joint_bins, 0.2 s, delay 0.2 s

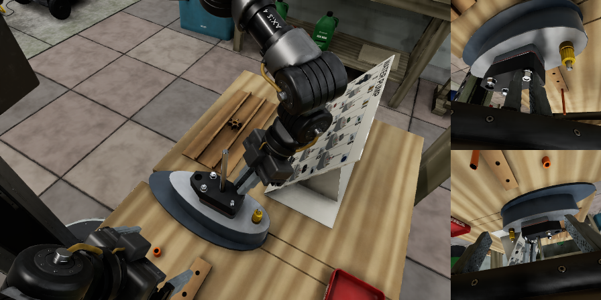R joints 60 22 -59 116 -81 -24 94, 466 -7 992, 17 56 -81, -96 29 0, 110. L joints 92 21 -117 65 -70 41 -5, 551 199 948, -37 -30 -88, 63 -77 0, 12. Torso joints 803. Base. Camera 602 -128 1468, -18 61 -77, 94 34 5

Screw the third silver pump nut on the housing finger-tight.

128 128 128 128 128 128 128 254 132 112 107 118 128 142 97 0 128 128 128 128
